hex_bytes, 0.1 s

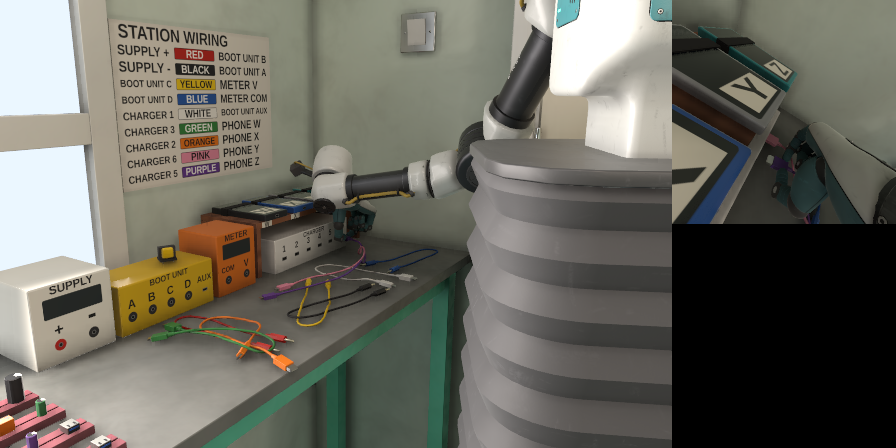R 25 327 1227, -7 99 14, 55 -8 83, 4, tips 18 33 106, 18 60 109, 6 45 64, -10 43 57, -22 41 52. Base. Camera 361, 0 23 97, 100 0 0

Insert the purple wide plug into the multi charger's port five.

81C7F28267FF7F2814FFF800800800800800800800800800800800800800800800800800800
